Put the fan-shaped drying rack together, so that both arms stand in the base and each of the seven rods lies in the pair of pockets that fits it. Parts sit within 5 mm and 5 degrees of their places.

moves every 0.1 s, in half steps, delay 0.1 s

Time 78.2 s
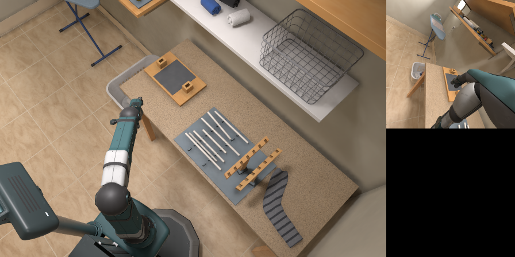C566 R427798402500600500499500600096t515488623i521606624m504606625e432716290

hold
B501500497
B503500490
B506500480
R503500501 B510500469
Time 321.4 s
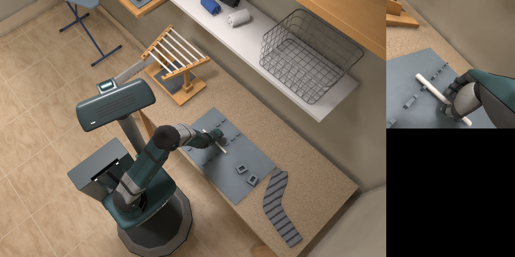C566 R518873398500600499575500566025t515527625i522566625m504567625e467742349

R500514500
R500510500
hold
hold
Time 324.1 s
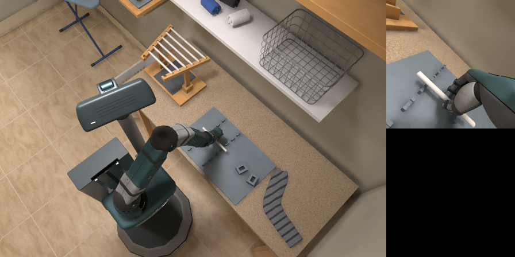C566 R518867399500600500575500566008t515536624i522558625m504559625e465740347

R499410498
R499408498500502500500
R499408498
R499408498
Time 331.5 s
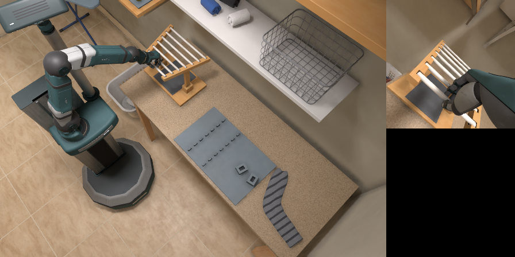C566 R438822489500600501575500566008t516536624i522558626m504559625e364721418

R500502500
hold
hold
hold
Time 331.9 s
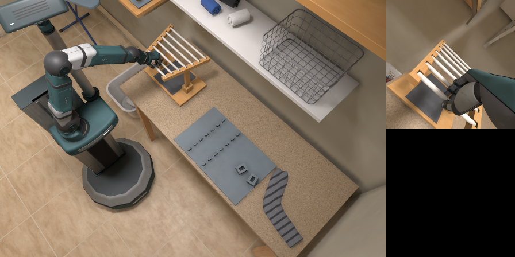C566 R438822490500600501575500566008t515536624i522558626m504558625e364721418

Rt500504499i499497499m500498499
Rt500501500i500501500m500500501
Rt500498500i500502500m500502500
Rt500496500i501504500m500505500
Rt500492499i500509499m500508499
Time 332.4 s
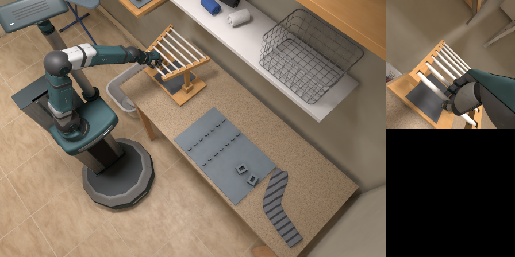C566 R438822490500600501575500566010t515534625i522559626m504559626e364721418

Ri500507500
Rt500495500
Rt500499500i499501500
hold
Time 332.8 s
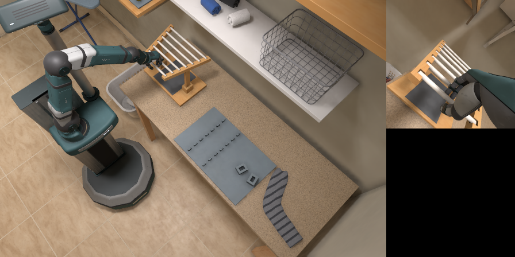C566 R438822489500600501575500566024t515527624i522567626m504565625e364721418

hold
R500496500m501503501
R500490500
R500482500
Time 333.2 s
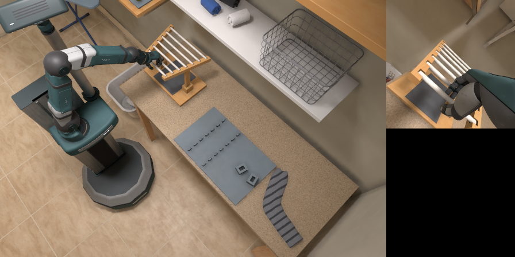C566 R438822489500600501575500566024t515528624i521567625m504566625e364721418

R499476498m500499500
R499472498
R500472500
R500476500
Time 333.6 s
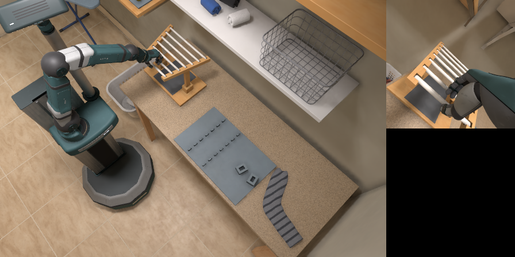C566 R438817489500600501575500566024t515528624i521567625m505567625e362720416

R500482500
hold
hold
hold
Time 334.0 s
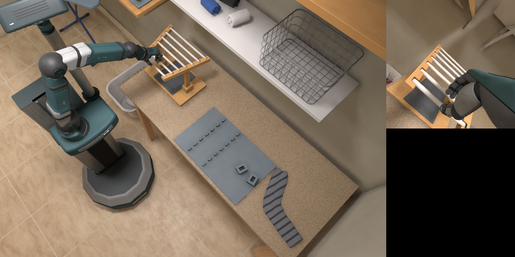C566 R438814489500600501575500566024t515528624i521567625m504567625e361719415

R493492494t500487500i500512500m500513500
R488484490t500475500i500524500m500523500
R479476484t500465500i500534500m500533500
R473472480498498501500t500470498m500528500
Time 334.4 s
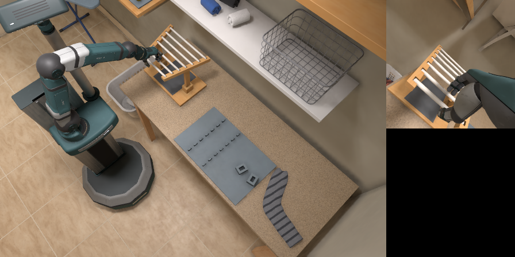C566 R436811487500600501575500566067t515506625i521589626m504587626e358718412

R467474474m500519499
R462478467t500493498i500506498
R460482462
R459484460t500499500m500501500
